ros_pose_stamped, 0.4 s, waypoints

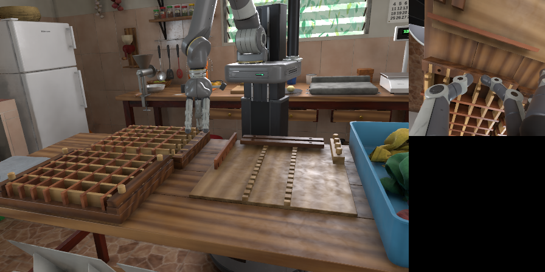R 480 -9 124, 1 0 -100, 87 49 1, 15, tips 0 -20 176, 30 125 157, 0 18 178, -30 124 157. Base. Camera 1355 626 418, -78 -55 -30, -56 82 -6
pose: {position: {x: 0.4798, y: -0.0091, z: 0.1238}, orientation: {x: 0.507, y: 0.862, z: 0.001, w: 0.004}}
gripper: {position: 0.0148}
thumb: {thumb_x: 0.0000, thumb_y: -0.0199, thumb_z: 0.1763}
index: {index_x: 0.0303, index_y: 0.1248, index_z: 0.1566}
middle: {middle_x: 0.0000, middle_y: 0.0182, middle_z: 0.1784}
ring: {ring_x: -0.0303, ring_y: 0.1244, ring_z: 0.1573}
base: {forward: 0.0000, left: 0.0000, turn_left: 0.000}

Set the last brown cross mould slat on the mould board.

pose: {position: {x: 0.4683, y: 0.0340, z: 0.1209}, orientation: {x: 0.234, y: 0.972, z: 0.002, w: 0.003}}
thumb: {thumb_x: 0.0000, thumb_y: -0.0198, thumb_z: 0.1764}
index: {index_x: 0.0303, index_y: 0.1252, index_z: 0.1562}
middle: {middle_x: 0.0000, middle_y: 0.0183, middle_z: 0.1783}
ring: {ring_x: -0.0303, ring_y: 0.1245, ring_z: 0.1572}
